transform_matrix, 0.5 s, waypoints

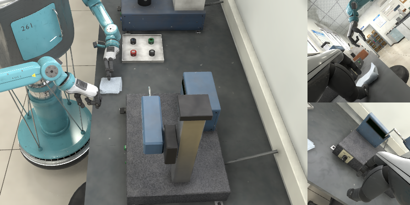R 506 -68 128, 0 0 -100, 77 64 0, 23, tips 15 20 124, 15 73 125, 6 44 74. L 368 149 24, 47 -46 -75, -53 53 -66, 19, tips 16 -24 121, 15 -72 126, 6 -44 73. Camera 1160 -496 1035, -41 50 -76, 75 66 3
right matrix: -0.642 0.767 0.001 0.506 0.767 0.642 0.002 -0.068 0.001 0.002 -1.000 0.128; gripper: 0.023; thumb: 0.015 0.020 0.124; index: 0.015 0.073 0.125; middle: 0.006 0.044 0.074
left matrix: -0.706 -0.533 0.466 0.368 -0.708 0.533 -0.463 0.149 -0.001 -0.657 -0.754 0.024; gripper: 0.019; thumb: 0.016 -0.024 0.121; index: 0.015 -0.072 0.126; middle: 0.006 -0.044 0.073

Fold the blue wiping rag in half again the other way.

right matrix: -0.640 0.768 0.001 0.506 0.768 0.640 -0.001 -0.067 -0.001 0.000 -1.000 0.128; gripper: 0.024; index: 0.014 0.073 0.126
left matrix: -0.707 -0.535 0.463 0.363 -0.708 0.535 -0.462 0.154 -0.001 -0.654 -0.756 0.026; gripper: 0.032; thumb: 0.015 -0.010 0.125; index: 0.015 -0.072 0.125; middle: 0.006 -0.043 0.074
